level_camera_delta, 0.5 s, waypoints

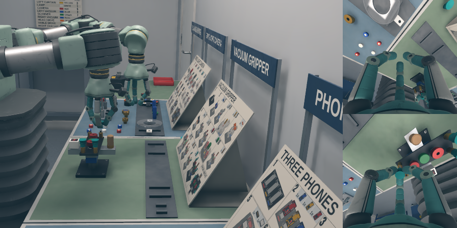R -215 386 1174, 0 100 0, -87 0 -49, 14, tips 0 -15 146, 13 8 146, -13 8 146. L -121 372 1407, 0 100 0, 95 0 -30, 17, tips 0 17 147, 14 -8 147, -15 -8 146. Base. Camera 523, 1 28 96, 100 -4 0

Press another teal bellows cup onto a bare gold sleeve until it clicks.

R501505498498500501486t500508496i490494494m511494494 L500500500500500500499t500499500i500500500m500500500 B500500500
